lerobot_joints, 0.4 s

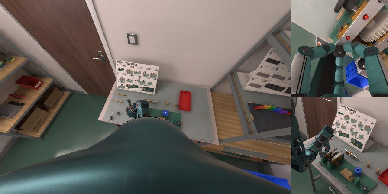R joints -9 -3 108 39 -94 107, 356 112 124, 0 -1 -100, -2 -100 1, 21, tips 0 -19 150, 16 9 151, -17 10 152. Torso joints 834. Base. Camera 97 5 912, 50 3 -87, 7 -100 0
{"j1.pos": -8.9, "j2.pos": -3.4, "j3.pos": 107.5, "j4.pos": 39.0, "j5.pos": -94.3, "j6.pos": 106.8, "grip.pos": 14, "thumb_x.pos": 0.0, "thumb_y.pos": -18.6, "thumb_z.pos": 150.4, "index_x.pos": 16.0, "index_y.pos": 9.2, "index_z.pos": 150.9, "middle_x.pos": -17.2, "middle_y.pos": 9.9, "middle_z.pos": 151.7, "t1.pos": 834.0, "forward.pos": 0.0, "left.pos": 0.0, "turn_left.pos": 0.0}

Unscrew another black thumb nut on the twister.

{"j1.pos": -8.8, "j2.pos": 2.7, "j3.pos": 101.0, "j4.pos": 41.4, "j5.pos": -112.9, "j6.pos": 84.1, "grip.pos": 0, "thumb_x.pos": 0.0, "thumb_y.pos": -10.6, "thumb_z.pos": 147.5, "index_x.pos": 4.8, "index_y.pos": 3.1, "index_z.pos": 145.9, "middle_x.pos": -5.2, "middle_y.pos": 2.9, "middle_z.pos": 146.7, "t1.pos": 834.1, "forward.pos": -0.1, "left.pos": 0.0, "turn_left.pos": 0.0}
